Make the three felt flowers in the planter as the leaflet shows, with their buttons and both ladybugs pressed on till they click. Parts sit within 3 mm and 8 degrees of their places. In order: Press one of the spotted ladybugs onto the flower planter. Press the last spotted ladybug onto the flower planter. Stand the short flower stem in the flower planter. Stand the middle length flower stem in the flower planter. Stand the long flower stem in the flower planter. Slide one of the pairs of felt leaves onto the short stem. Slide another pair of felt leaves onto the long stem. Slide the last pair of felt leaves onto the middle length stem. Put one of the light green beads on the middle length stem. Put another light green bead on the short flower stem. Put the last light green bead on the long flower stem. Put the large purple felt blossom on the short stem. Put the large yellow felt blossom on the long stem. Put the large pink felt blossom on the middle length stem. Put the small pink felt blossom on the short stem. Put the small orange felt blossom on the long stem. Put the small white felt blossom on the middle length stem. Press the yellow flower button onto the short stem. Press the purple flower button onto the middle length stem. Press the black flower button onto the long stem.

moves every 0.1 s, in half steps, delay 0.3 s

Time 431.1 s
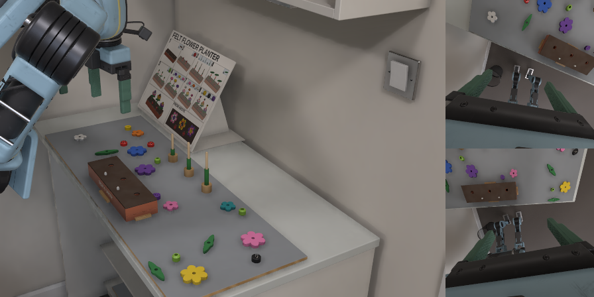C526 R441614539500600500565500424110e439559462 L388632612500600500565500424110e325592654

hold
B501498500
B502491500
B505483500
B507476500
B508471500
B508470500
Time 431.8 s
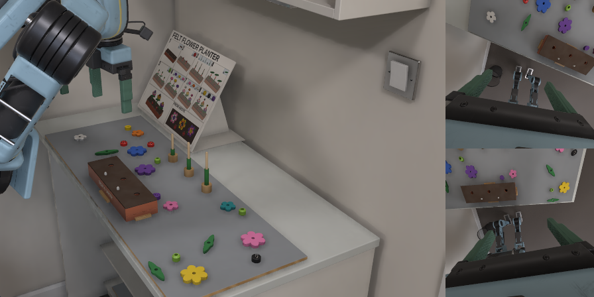C526 R442614538500600500565500424110e441559461 L390632611500600500565500424110e326592653

B508472500
B506478500
B504485500
hold
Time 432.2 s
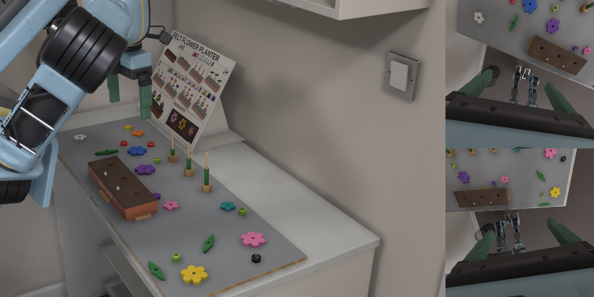C526 R454614530500600500565500424110e451559454 L401632604500600500565500424110e336592646

hold
hold
hold
hold
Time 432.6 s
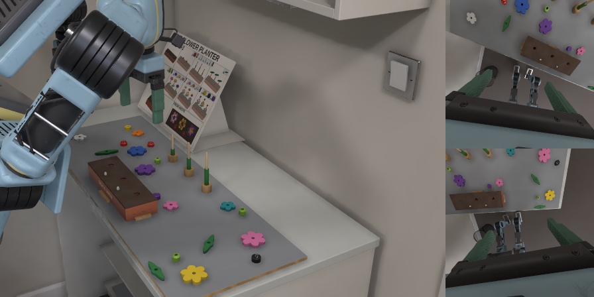C526 R459614527500600500565500424110e457559450 L406632600500600500565500424110e342592642

hold
hold
hold
L505502507
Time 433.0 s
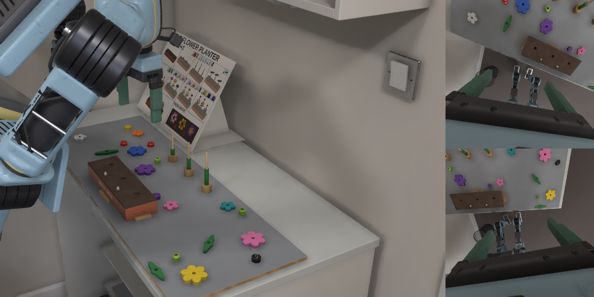C526 R458614528500600500565500424110e456559451 L406632601500600500565500424110e342592642

L514506516
L524514530
L535518541
L541522552
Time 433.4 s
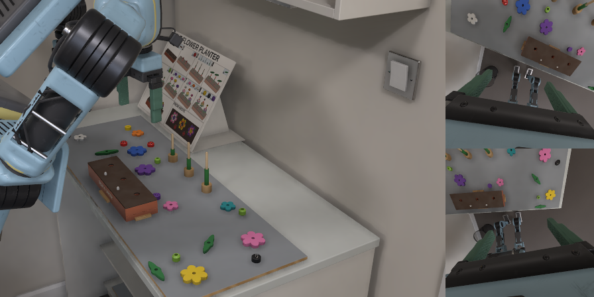C526 R458614528500600500565500424110e456559451 L406632602500600500565500424110e342592642

L548524559
L552524564e522514499
L553524566
L553522566
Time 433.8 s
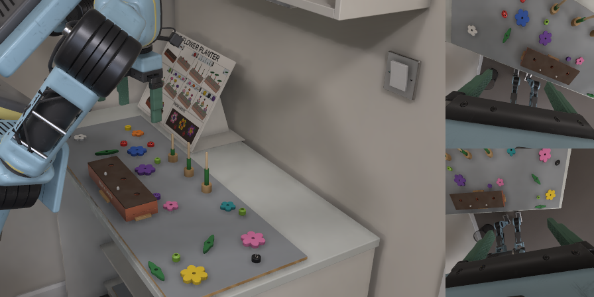C526 R458614528500600500565500424110e456559451 L414636612500600500565500424110e345596643

L552524566
L554524564
L554524562e538512487
L549522557
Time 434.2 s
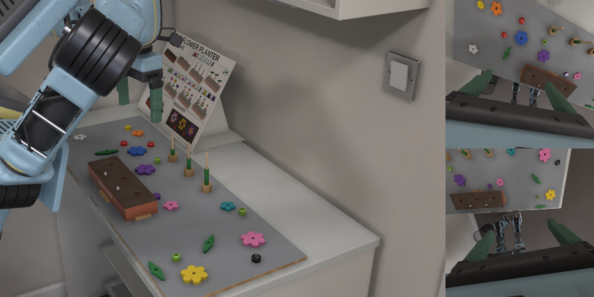C526 R458614528500600500565500424110e456559451 L425642626499600500565500424110e351600642

L542520550
L532514533
L520508519
hold
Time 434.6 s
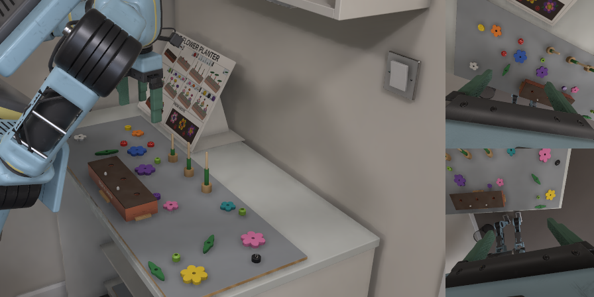C526 R458614528500600500565500424110e456559451 L436647639499600500565500424110e359603640

hold
L500500500
hold
L502502500500500500460
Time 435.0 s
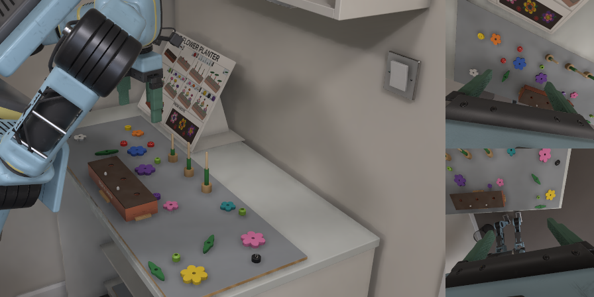C526 R458614528500600500565500424110e456559451 L440648642500600500565500424110e364605638

L503508505500500500460
L505520509500500500460
L510538516500500500460
L515556522500500500466
L519572527e517530496
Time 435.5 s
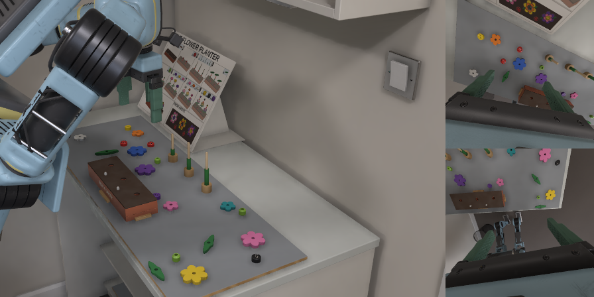C526 R458614528500600500565500424110e456559451 L440649643500600500565500424094e364605638

L520582527
L519584521
L516584514
L511574510
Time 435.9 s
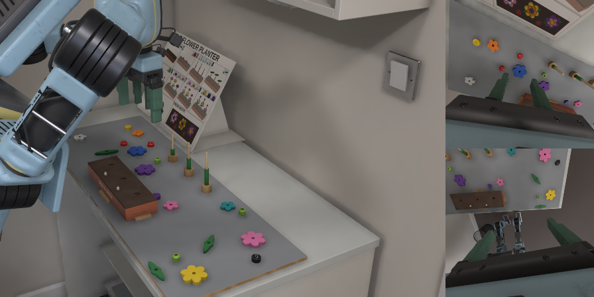C526 R458614528500600500565500424110e456559450 L443661647500600500565500424046e367611638

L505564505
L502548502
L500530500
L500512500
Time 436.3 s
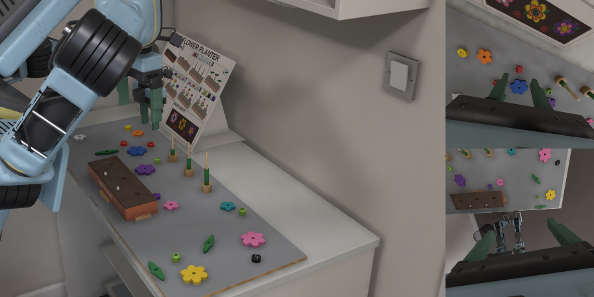C526 R458614528500600500565500424110e456559450 L446678651500600500565500424046e371620636

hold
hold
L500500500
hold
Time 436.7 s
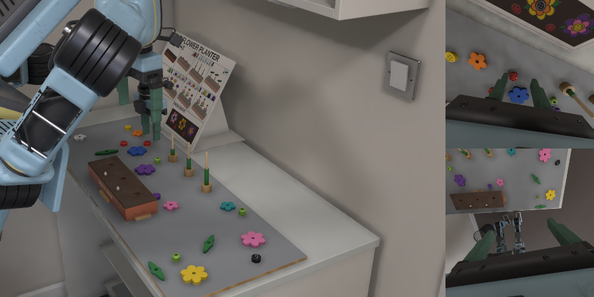C526 R458614528500600500565500424110e456559450 L447685651500600500565500424046e371624636

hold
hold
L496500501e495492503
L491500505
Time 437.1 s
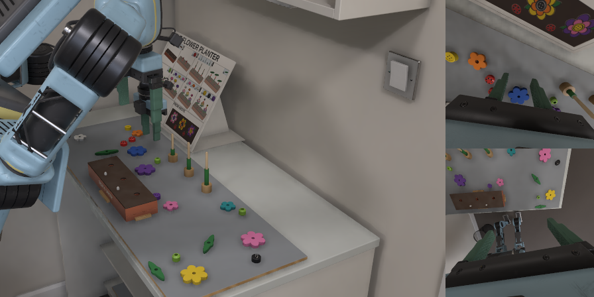C526 R458614528500600500565500424110e456559450 L447686651500600500565500424046e371624636

L483500510
L476498513
L468500516
L463502519
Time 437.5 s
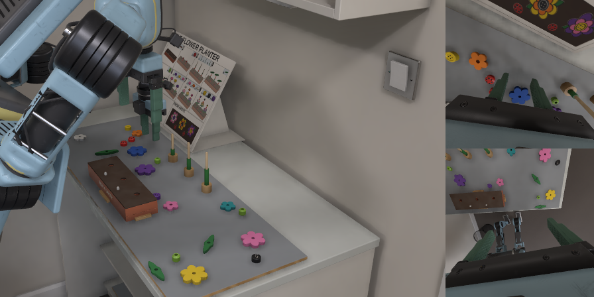C526 R458614528500600500565500424110e456560451 L446686651500600500565500424046e370623637

L463502519
L463504517
L468512516
L474522515
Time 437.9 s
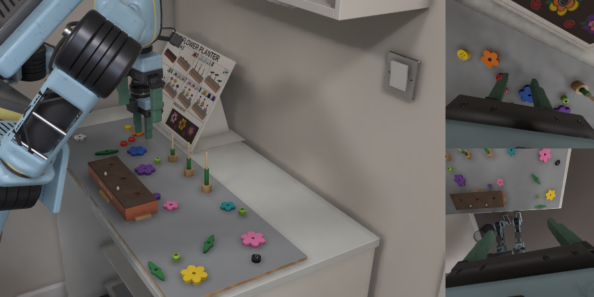C526 R458614528500600500565500424110e456560450 L439686655500600500565500424046e364623641

L483528510
L492528503
L498522500
L500512500e502498498
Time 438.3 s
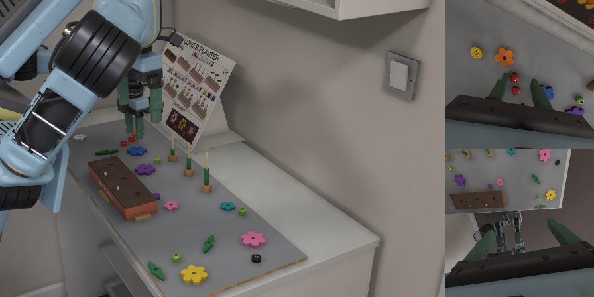C526 R458614528500600500565500424110e456560451 L432688658500600500565500424046e357624644

L502506500
hold
hold
hold
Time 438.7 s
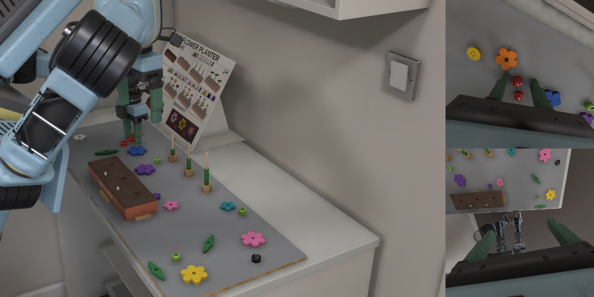C526 R458614528500600500565500424110e456560450 L431693659500600500565500424046e356626644

L496504501500500500460
L492504503500500500460
L492504503500500500464
hold
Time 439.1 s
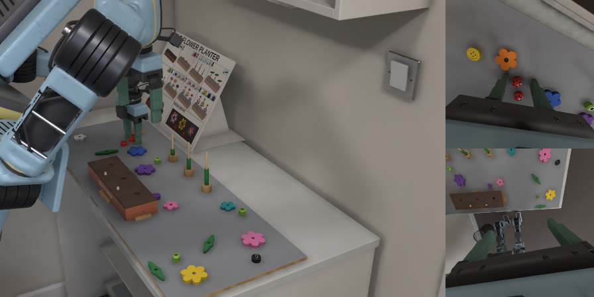C526 R458614528500600500565500424110e456559451 L431693659500600500565500424044e357626644

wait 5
L500494500
L498480500
L500454502
L500434498
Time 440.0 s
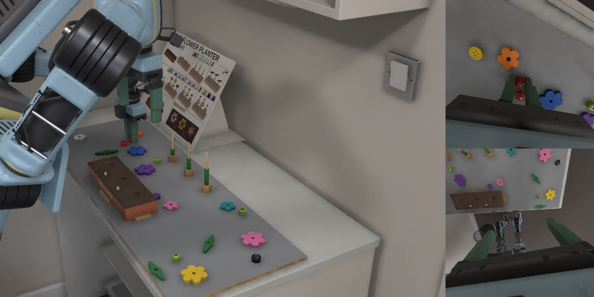C526 R458614527500600500565500424110e456559450 L430693659500600500565500424020e355626644

L500424482
L499422464500498500500e494458501
L500438439500496502500
L503460420500494502500
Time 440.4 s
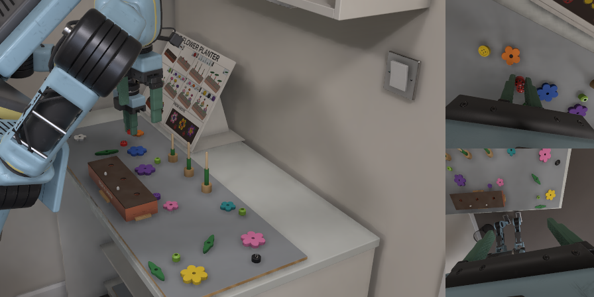C526 R458614528500600500565500424110e456559451 L430684659500600500565500424020e354622645

L507480408500494500500
L509490406498494500500
L507496404498494500500e517488492
L507500406498494500500
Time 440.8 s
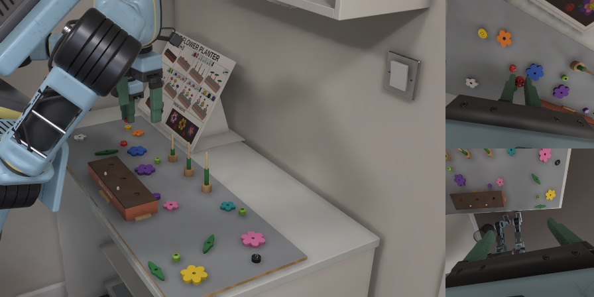C526 R458614528500600500565500424110e456559451 L430671647500600501567501426020e353615645

L507498404500494500500
L507498404500494500500
L507496404498494500500e535490483
L505496404498494502500
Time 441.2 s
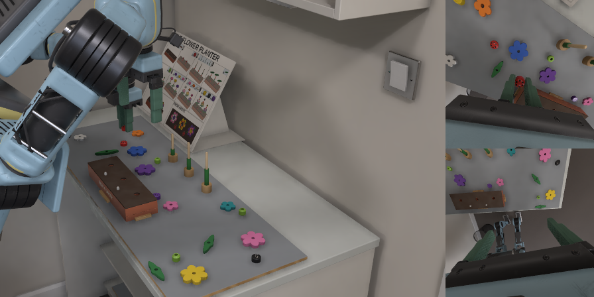C526 R458614528500600500565500424110e456559451 L432670626500600500571500429020e357613643

L505498402500494502500
L507498404500494500500
L509498408500494500500e545492470
L506496410498494500500
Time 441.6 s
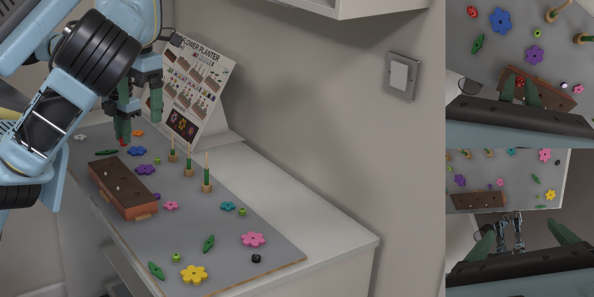C526 R458614528500600500565500424110e456559451 L433669605500600500574500433020e364611639

L507496408498494500500
L509500408500494500500e548490456
L507514422500496500500
L504528442500496500500
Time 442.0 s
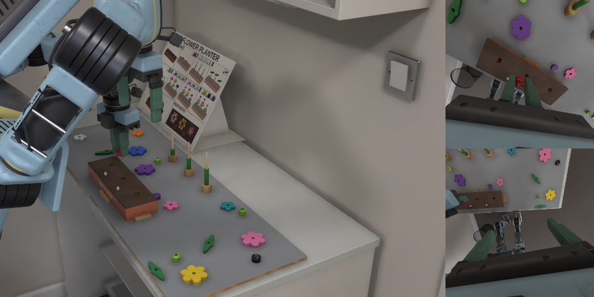C526 R458614528500600500565500424110e456559451 L435668585500600500577500436020e374609632

L502528470
L499524490
L498514500
hold
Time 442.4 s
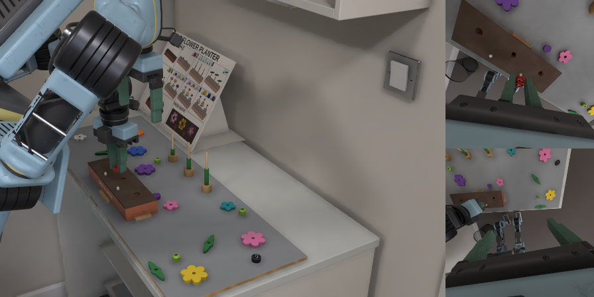C526 R458614527500600500565500424110e456560450 L436671568499600501580501439020e384609624

L500500500
hold
hold
L500504500
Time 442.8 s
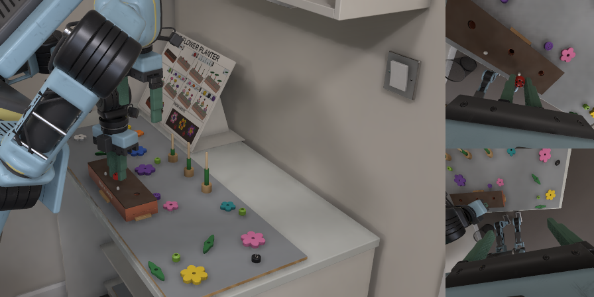C526 R458614528500600500565500424110e456560451 L436674567500600500580500440020e385611624

L500510500
L500516500
L500518500
L500518502
L500518502
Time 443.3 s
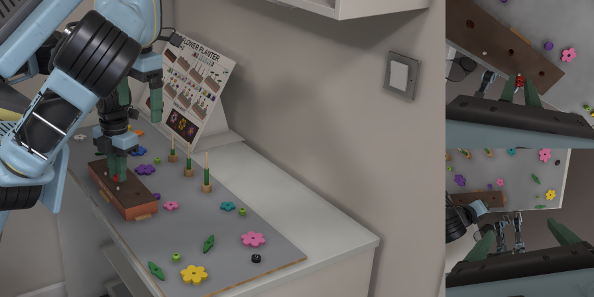C526 R458614528500600500565500424110e456560451 L436676567500600500580500440020e385612624

L500514502
L500512500
L500508500
L500506500
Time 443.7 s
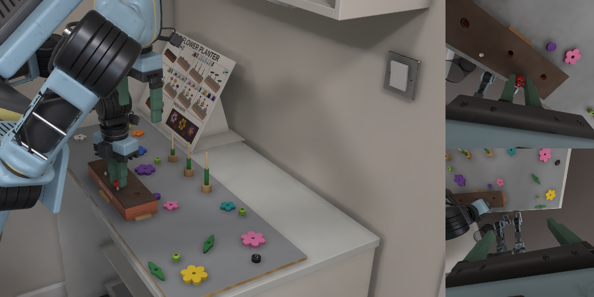C526 R458614528500600500565500424110e456560451 L436680567500600500580500440020e385614624

L498506500
L498506500
L500506500
L500506500
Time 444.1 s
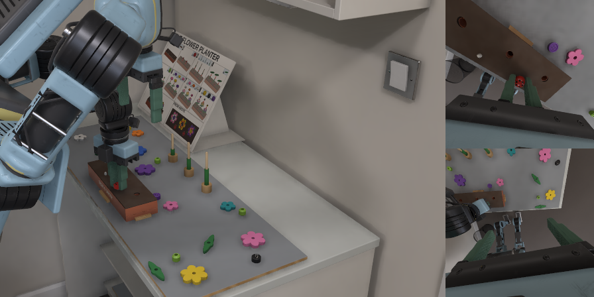C526 R458614528500600500565500424110e456560451 L436681567500600500580500440020e385615624

L500506500
hold
hold
L500506500
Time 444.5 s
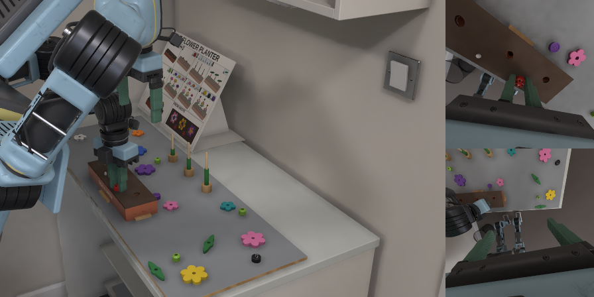C526 R458614528500600500565500424110e456560451 L436683567500600500580500440020e385616624

L500508500
L500512500
L498514498
L498516498500500500500e500500500
L500518498
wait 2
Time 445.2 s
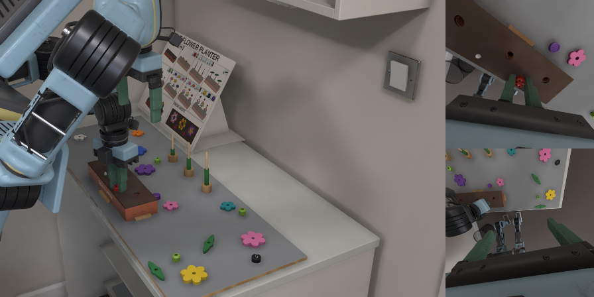C526 R458614528500600500565500424110e456560451 L436683567500600500580500440020e385616624

hold
L500520500
hold
L500522498
L500524498
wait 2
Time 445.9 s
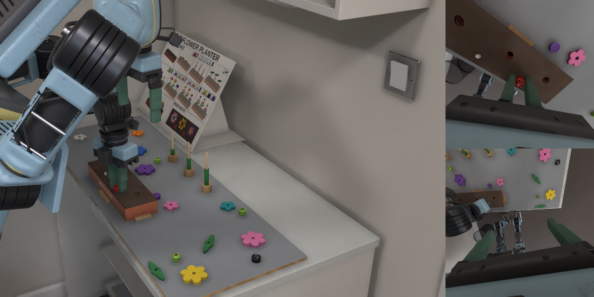C526 R458614528500600500565500424110e456560451 L436683567500600500580500440020e385615624

L500518498
L500512498
L500506498
L500502498
L500500498
L500498498
hold
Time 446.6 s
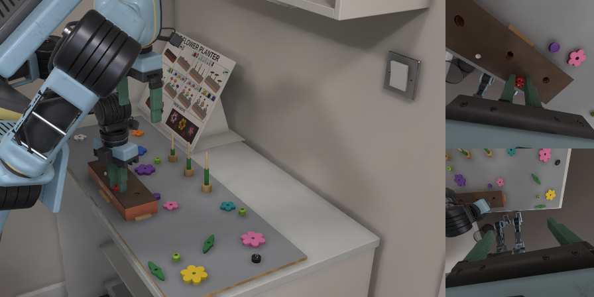C526 R458614528500600500565500424110e456560451 L436683567500600500580500440020e385615624

hold
L500496498
hold
hold
L500494498500500500522
hold
L500498500
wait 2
L498498500
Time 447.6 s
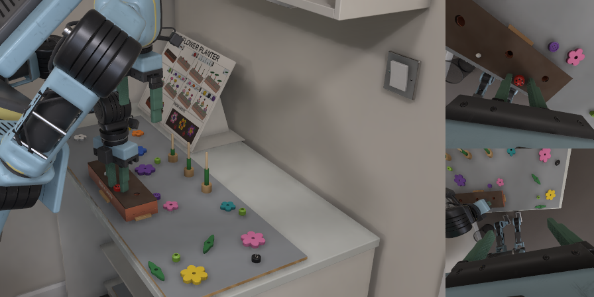C526 R458614528500600500565500424110e456560450 L436682567500600500580500440040e385615624

L498492500
L500484500
L500484500
hold
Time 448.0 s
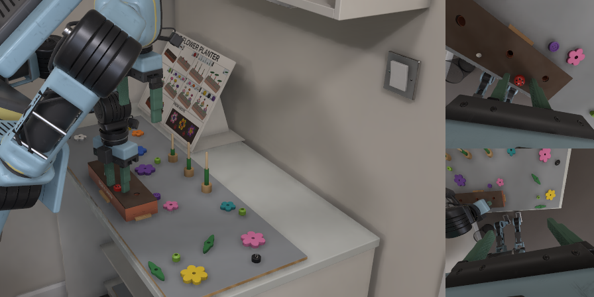C526 R458614528500600500565500424110e456560451 L436682567500600500580500440042e385615624

hold
L500500500
hold
L500494500
